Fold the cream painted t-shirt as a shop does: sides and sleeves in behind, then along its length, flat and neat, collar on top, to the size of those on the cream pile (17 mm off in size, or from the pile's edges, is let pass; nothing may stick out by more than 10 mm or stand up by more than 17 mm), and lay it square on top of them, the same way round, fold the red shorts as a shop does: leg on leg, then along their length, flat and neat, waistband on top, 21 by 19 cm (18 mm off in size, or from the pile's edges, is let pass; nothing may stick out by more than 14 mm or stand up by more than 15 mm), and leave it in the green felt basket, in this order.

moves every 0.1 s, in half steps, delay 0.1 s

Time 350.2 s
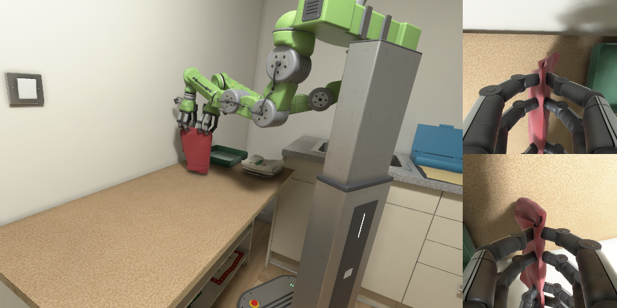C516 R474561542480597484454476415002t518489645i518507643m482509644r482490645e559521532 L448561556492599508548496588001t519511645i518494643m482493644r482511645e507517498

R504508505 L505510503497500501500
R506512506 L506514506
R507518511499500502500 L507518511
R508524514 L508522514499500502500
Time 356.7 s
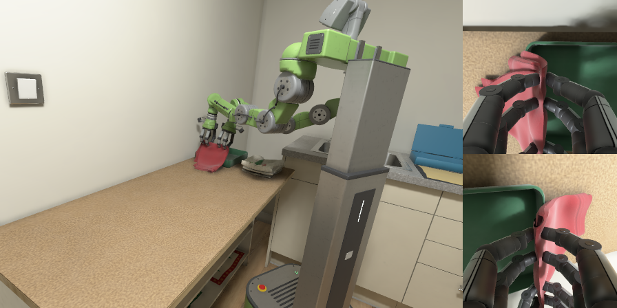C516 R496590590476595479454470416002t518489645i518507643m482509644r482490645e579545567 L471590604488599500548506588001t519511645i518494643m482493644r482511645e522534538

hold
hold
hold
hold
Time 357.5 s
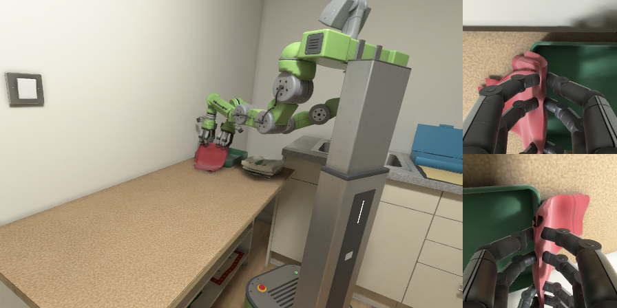C516 R495590588477595480454471416002t518489645i518507643m482509644r482490645e578545567 L470590602488599500548505588001t519511645i518494643m482493644r482511645e522534538

hold
hold
hold
hold
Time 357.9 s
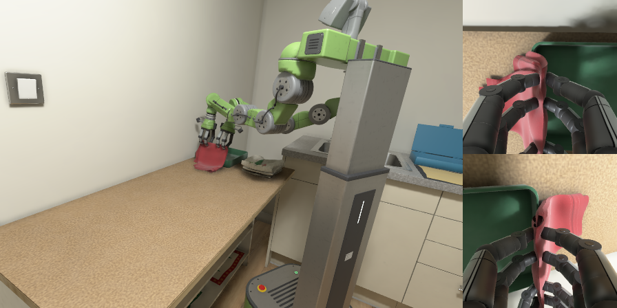C516 R495590588477595479454471416002t518489645i518507643m482509644r482490645e578545567 L470590602488599500548506588001t519511645i518494643m482493644r482511645e521534538

hold
hold
hold
hold
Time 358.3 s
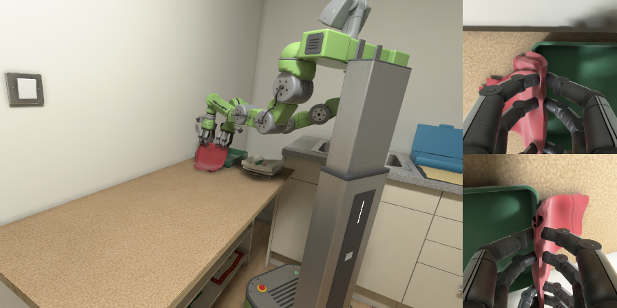C516 R495590588477595480454471416002t518489645i518507643m482509644r482490645e578545567 L470590602488599500547505588001t519511645i518494643m482493644r482511645e521534538

hold
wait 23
R504496500 L504496500
R507494504 L505494503
R508492510 L509494508
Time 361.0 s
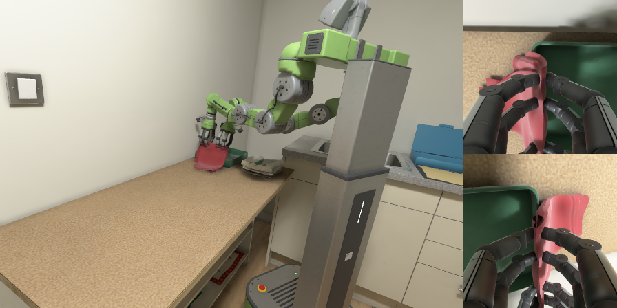C516 R496590588477595480454471416002t518489645i518507643m482509644r482490645e578544567 L470590602488599500547505588001t519511645i518494643m482493644r482511645e521534538

R511494513 L511494513
R514494516 L511494516
R515496518 L513496517
R513500517 L513500517
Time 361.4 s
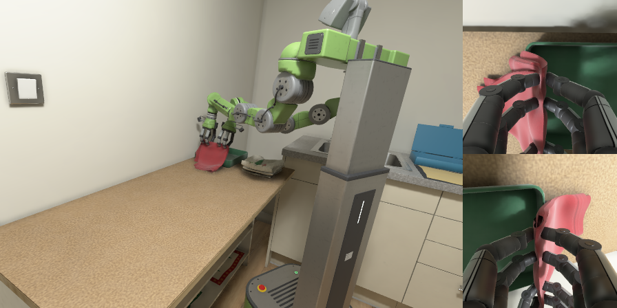C516 R497589592477595480454471416002t518489645i518507643m482509644r482490645e579544569 L472589605488599500547506588001t519511645i518494643m482493644r482511645e522532540

R511502516501500498500 L512502514
R512502512 L510502511
R509500508 L508502507
hold
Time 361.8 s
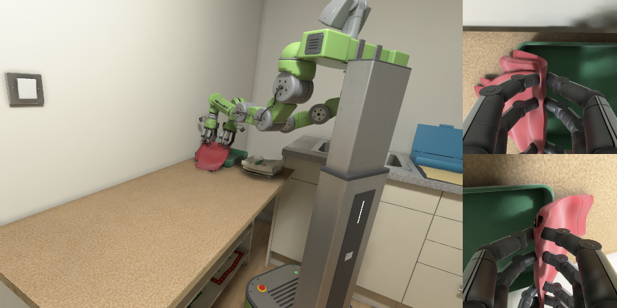C516 R499590594477595480454471416002t518489645i518507643m482509644r482490645e580544570 L473590608488599500547506588001t519511645i518494643m482493644r482511645e522532542

L504496500
hold
Li500524486
hold
L503498499
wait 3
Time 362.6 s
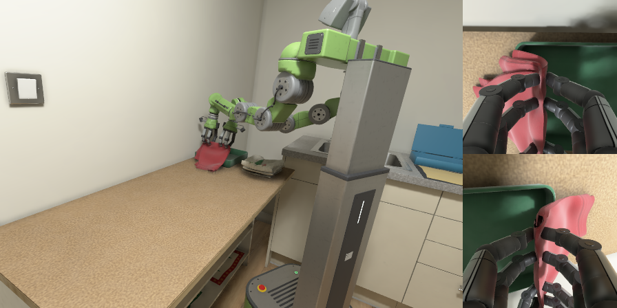C516 R499590595478595480454471416002t518489645i518507643m482509644r482490645e580544570 L473590608488599500548505588001t519511645i518494643m482493644r482511645e522532542

hold
R504500500502500501500 L504500500
R505502503 L504502500501500498500
R507504504503500499500 L507504504503500499500
R509508508 L508508507503500499500
R511510509504500498500 L511512509503502499500
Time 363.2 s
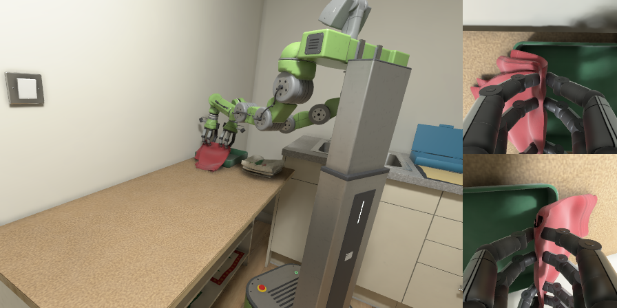C516 R499591595478596481454473415002t518489645i518507643m482509644r482490645e580545570 L474591609489599501547504588001t519511645i518494643m482493644r482511645e522532542

R512512512504500498500 L510510511504502498500t499480490
R509512512504500498500 L510512511504500498500
R511510513504502498500 L509510512505500499500r500470483
R511508513505502499500 L511508513505500499500
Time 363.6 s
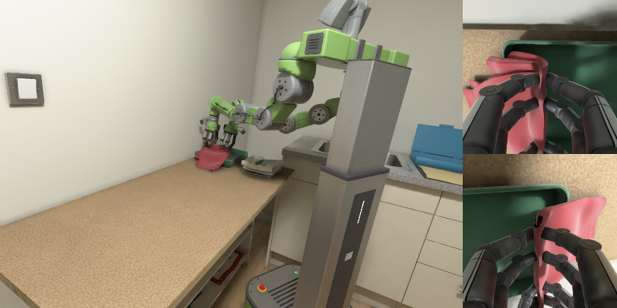C516 R501594599480597484454476415002t518489645i518507643m482509644r482490645e581545571 L476594612490599504548501588001t519511645i518494643m482493644r482511645e522534543

R511508513505500499500 L511508513i500525486
R511508513505500499500 L511508513504500500500m500527485
R512508514504500498500 L512508512505500499500
R512508514504500498500 L512508514
